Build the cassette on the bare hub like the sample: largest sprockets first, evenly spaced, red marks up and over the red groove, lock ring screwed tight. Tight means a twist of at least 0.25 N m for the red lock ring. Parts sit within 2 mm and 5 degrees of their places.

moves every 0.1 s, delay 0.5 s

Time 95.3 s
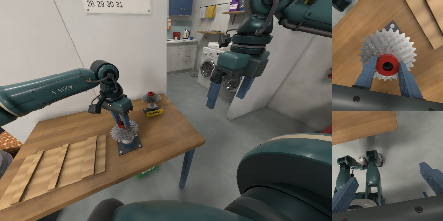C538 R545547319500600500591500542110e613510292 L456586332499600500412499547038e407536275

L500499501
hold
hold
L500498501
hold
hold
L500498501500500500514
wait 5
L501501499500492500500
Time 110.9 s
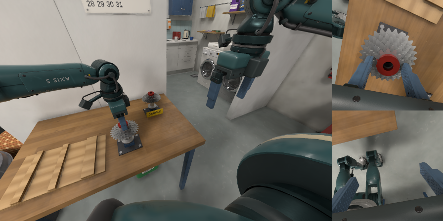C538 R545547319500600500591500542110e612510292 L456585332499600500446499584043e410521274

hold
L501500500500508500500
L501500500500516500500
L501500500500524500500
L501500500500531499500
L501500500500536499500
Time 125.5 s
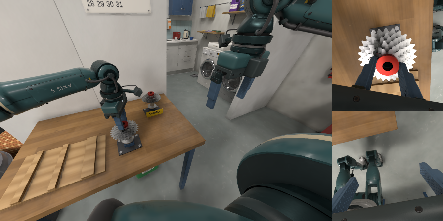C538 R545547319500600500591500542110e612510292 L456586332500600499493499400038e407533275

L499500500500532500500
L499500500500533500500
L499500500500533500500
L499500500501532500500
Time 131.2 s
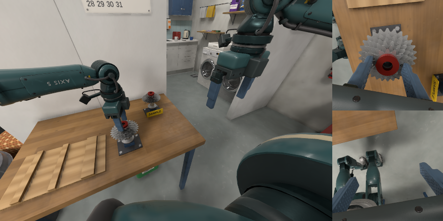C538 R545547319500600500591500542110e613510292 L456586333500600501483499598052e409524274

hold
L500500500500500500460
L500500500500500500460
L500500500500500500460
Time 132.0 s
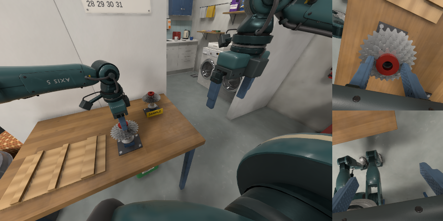C538 R545547319500600500591500542110e612510292 L456586333499600501446499584044e410521274

hold
L500500500500508500500
L500500500500516500500
L500500500500524500500
L500500500500529500500
L500500500500531500500
L500500500500531500500
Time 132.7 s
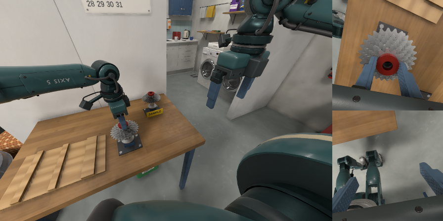C538 R545547319500600500591500542110e612510292 L456586333499600501447499585038e410522274

L500500500500530500500
L500500500500528500500
L500500500500528500500
L500501500500528500500
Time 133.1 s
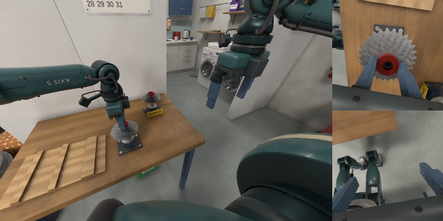C538 R545547319500600500591500542110e612510292 L456586333500600501474499597039e409523274

L500501500500529500500
L500501500500529500500
L500500500500529500500
L501500500500529500500
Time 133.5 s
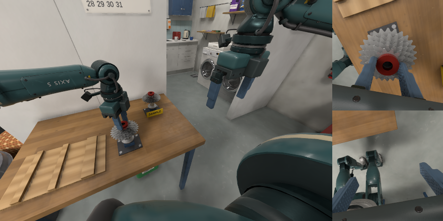C538 R545547319500600500591500542110e612510292 L456586333500600501521499598038e409525274

L500501500500528500500
L500501500500529500500
L500500500500530500500
L500500500500529500500
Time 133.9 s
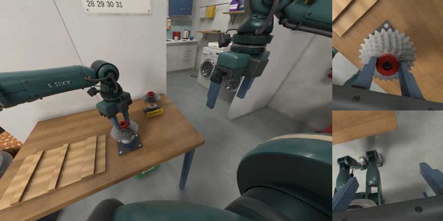C538 R545547319500600500591500542110e612510292 L456586333501600501557499582039e408526274

L500500500500529500500
L500500499500528500500
L500500499500531500500
L500500499500533500500
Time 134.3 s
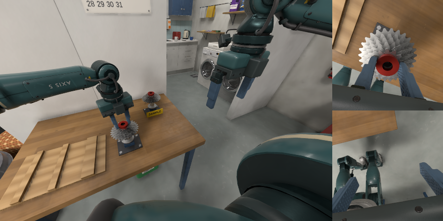C538 R545547319500600500591500542110e612510292 L456586333501600501582499558039e408527275

L500500500500529500500
L500501500500522500500
L500501500500512500500
hold
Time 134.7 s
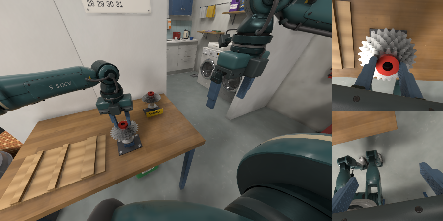C538 R545547319500600500591500542110e612510292 L456586333501600500599499516039e408529275

hold
L500500500500504500500
L500500500500508500500
L500500500500513500500
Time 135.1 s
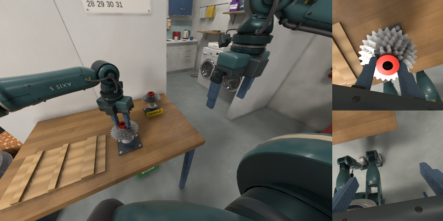C538 R545547319500600500591500542110e612510292 L456586332501600500598499480038e408530275

L500500500500517500500
L500500500500519500500
L500500500500519500500
L500500501500519500500
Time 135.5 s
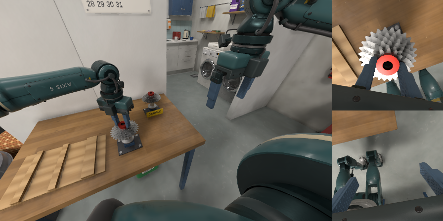C538 R545547319500600500591500542110e612510292 L456586332501600500597499477038e408530275

L500500501500519500500
L500500500500519500500
L500500500500517500500
L500500500500513500500
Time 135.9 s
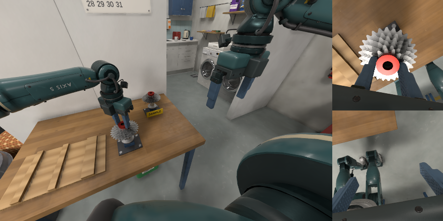C538 R545547319500600500591500542110e612510292 L456586332501600500591499459039e408530275

L500500500500510500500
hold
L499500499500504500500
hold
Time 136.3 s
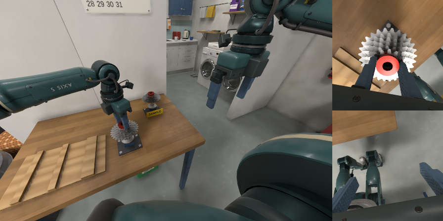C538 R545547319500600500591500542110e612510292 L456586332501600499575499434038e408531275

hold
L500500500500503500500
L500500500500505500500
L500500500500507500500
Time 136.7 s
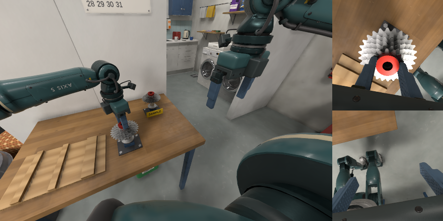C538 R545547319500600500591500542110e612510292 L456586332501600499569499428038e408531275

L500500500500508500500
L500500500500509500500
L500500500500510500500
L500500500500510500500
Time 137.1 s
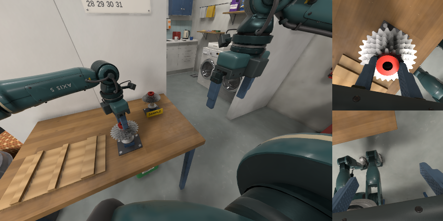C538 R545547319500600500591500542110e612510292 L456586332501600500567499426038e408531275

L500500500500509500500
L500500500500508500500
L500500500500506500500
hold
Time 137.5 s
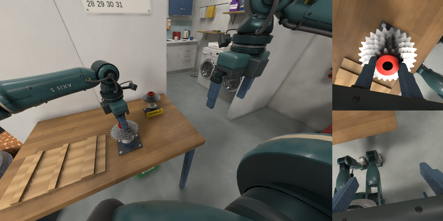C538 R545547319500600500591500542110e612510292 L456586332501600499560499420039e408532275

hold
L500500500500501500540
L500500500500501500540
L500500500500500500540
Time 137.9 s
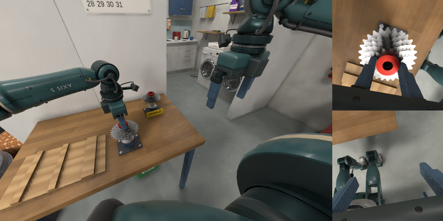C538 R545547319500600500591500542110e612510292 L456586332501600499550499414039e408532275

L500500500500500500540
L500500500500500500540
L500500500500500500540
L500500500500500500533
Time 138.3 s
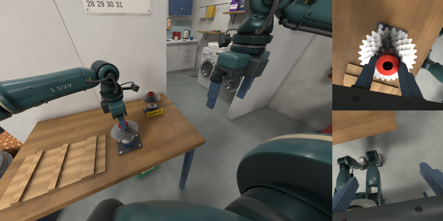C538 R545547319500600500591500542110e612510292 L456586332501600499549499413046e408532275

hold
hold
hold
hold
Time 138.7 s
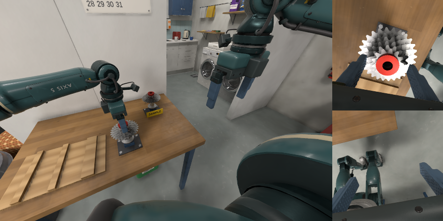C538 R545547319500600500591500542110e612510292 L456586332501600499549499413082e408532275

hold
L500493500
L500484500
L500474500
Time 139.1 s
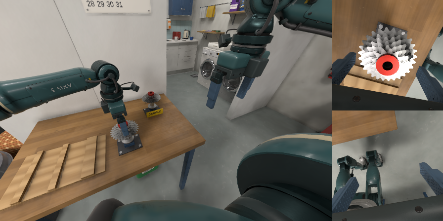C538 R545547319500600500591500542110e612510292 L456586332501600499549499413110e408532275

L499470499
L498472498
L497476495
L494479491e494486492
L490481486
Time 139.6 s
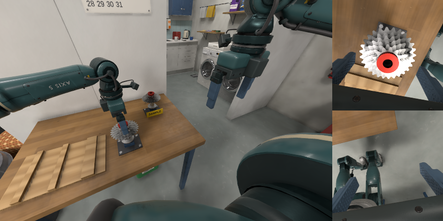C538 R545547319500600500591500542110e613510292 L456581332501600499549499413110e408529275

L486483480
L482484475
L479486470
L476488467
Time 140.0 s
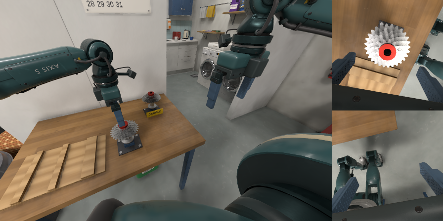C538 R545547319500600500591500542110e612510292 L455570331501600499549499413110e407523273

L472489462
L469490459
L469492456
L470494457
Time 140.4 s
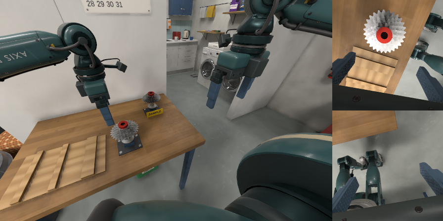C538 R545547319500600500591500542110e612510292 L450564323501600500549499413110e401520267

L475496465
L481497475
L490499487
hold
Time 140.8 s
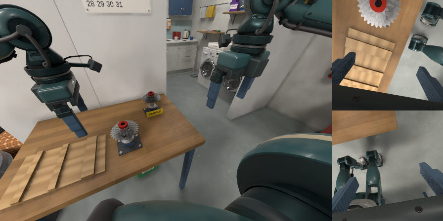C538 R545547319500600500591500542110e612510292 L437558305501600500549500413110e385520249

hold
hold
hold
hold
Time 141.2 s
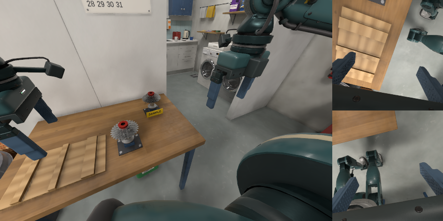C538 R538542319500600500590500543110e606506292 L421552292501600500549500413110e372517238

hold
hold
hold
hold
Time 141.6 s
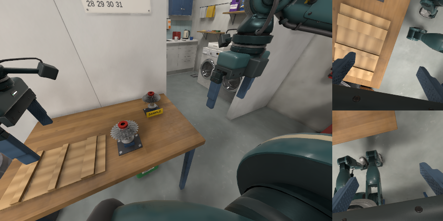C538 R545547319500600500591500542110e612510292 L427557292501600499549499413110e379522238

hold
hold
hold
hold
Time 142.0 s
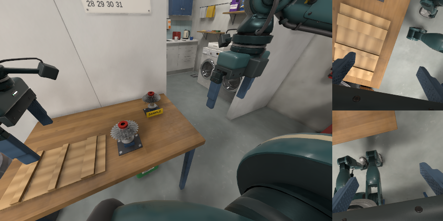C538 R545547319500600500591500542110e612510292 L427557292501600499549499413110e379522238

hold
hold
hold
hold
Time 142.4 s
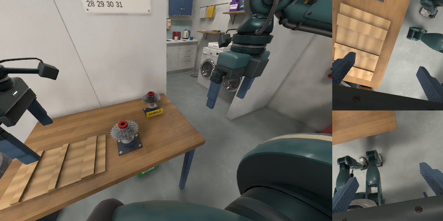C538 R545547319500600500591500542110e612510292 L427557292501600499549499413110e379522238

done
